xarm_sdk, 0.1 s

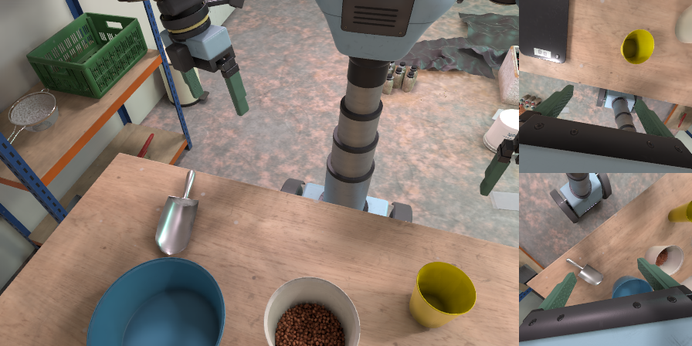R 446 -212 313, 0 19 -98, 39 90 18, 110. L 461 285 247, 0 0 -100, 0 -100 0, 110. Camera 880 48 684, -60 -27 -75, -34 94 -7
right.set_servo_cartesian([446.2, -211.8, 312.8, 169.7, -4.2, 157.5])
right.set_gripper_position(850)
left.set_servo_cartesian([460.6, 285.0, 247.0, 179.7, -0.1, 0.0])
left.set_gripper_position(850)

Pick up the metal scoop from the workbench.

right.set_servo_cartesian([451.0, -212.6, 306.6, 165.9, -6.5, 149.9])
left.set_servo_cartesian([460.1, 332.8, 247.0, 180.0, 0.0, 0.0])
